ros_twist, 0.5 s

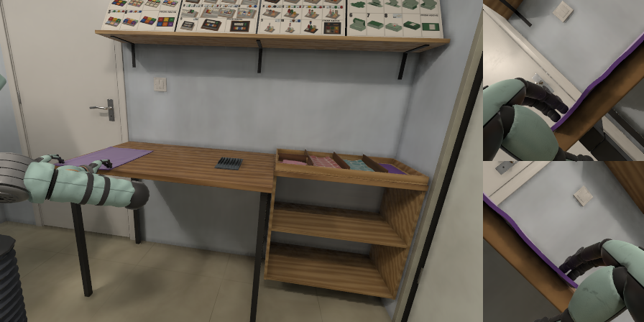R 612 -129 787, 72 -1 -69, 69 -1 72, 58, tips 13 6 104, 18 76 106, 4 76 105. L 612 107 788, 72 -1 -69, -69 0 -72, 53, tips 13 -8 104, 18 -74 105, 3 -74 105. Base. Camera -297 -851 1158, 96 12 -27, 14 -99 6

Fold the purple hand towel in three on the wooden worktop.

right_twist: {linear: {x: 0.012, y: 0.000, z: 0.012}, angular: {x: 0.00, y: -0.03, z: 0.00}}
right_gripper: {position: 0.038}
right_thumb: {thumb_x: 0.001, thumb_y: 0.018, thumb_z: 0.000}
right_index: {index_x: 0.000, index_y: -0.021, index_z: -0.001}
right_middle: {middle_x: 0.000, middle_y: -0.019, middle_z: 0.000}
left_twist: {linear: {x: 0.013, y: 0.001, z: 0.013}, angular: {x: 0.00, y: -0.03, z: 0.00}}
left_gripper: {position: 0.037}
left_thumb: {thumb_x: 0.001, thumb_y: -0.014, thumb_z: 0.000}
left_index: {index_x: 0.000, index_y: 0.011, index_z: 0.000}
left_middle: {middle_x: 0.000, middle_y: 0.019, middle_z: 0.000}
cmd_vel: {linear: {x: 0.000, y: 0.000}, angular: {z: 0.000}}
